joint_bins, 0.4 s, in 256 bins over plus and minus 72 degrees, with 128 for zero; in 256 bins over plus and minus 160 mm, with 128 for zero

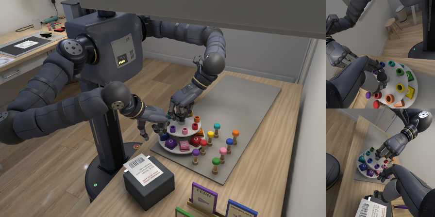R joints 52 69 -42 117 100 -73 -27, 444 -246 949, 0 0 -100, 37 93 0, 32, tips 15 23 124, 24 70 125, 7 71 125, -10 40 66, -21 39 59. L joints 86 9 -84 77 118 -77 -65, 458 -91 932, 0 0 -100, 63 78 -1, 24, tips 14 -27 124, 24 -65 125, 6 -66 126, -10 -43 56, -22 -42 51. Torso joints 628. Base. Camera 838 -717 1479, -49 66 -58, 82 57 -4

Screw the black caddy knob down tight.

128 128 128 128 128 128 128 86 128 128 128 128 128 128 128 128 128 128 128 128 128 128 128 128 127 128 126 128 127 126 73 128 145 133 130 118 130 128 118 131 128 128 128 128 128 128 128 128 128 128
